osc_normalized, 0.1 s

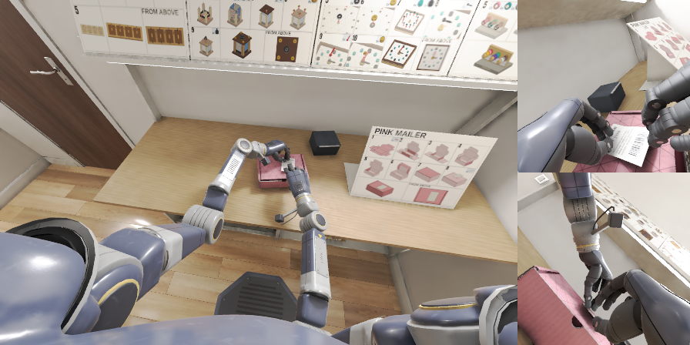R 548 -58 877, 80 12 -59, 52 36 77, 16, tips 15 31 124, 24 63 126, 6 62 126, -10 40 66, -22 39 59. L 642 -38 861, 11 -48 -87, -69 59 -42, 0, tips 16 -41 123, 24 -56 126, 6 -55 125, -10 -40 66, -21 -39 60. Base. Camera 103 9 1472, 59 8 -80, 14 -99 0

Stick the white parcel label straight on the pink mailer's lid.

[0.001, 0.003, -0.003, 0.000, 0.000, 0.000, 0.65, 0.000, 0.000, 0.000, 0.000, 0.000, 0.000, 0.000, 0.000, 0.000, 0.000, 0.000, 0.000, 0.000, 0.000, 0.000, 0.000, 0.000, 0.000, 0.000, 0.000, 0.000, 0.56, 0.000, 0.000, 0.000, 0.000, 0.000, 0.000, 0.000, 0.000, 0.000, 0.000, 0.000, 0.000, 0.000, 0.000, 0.000, 0.000, 0.000, 0.000]
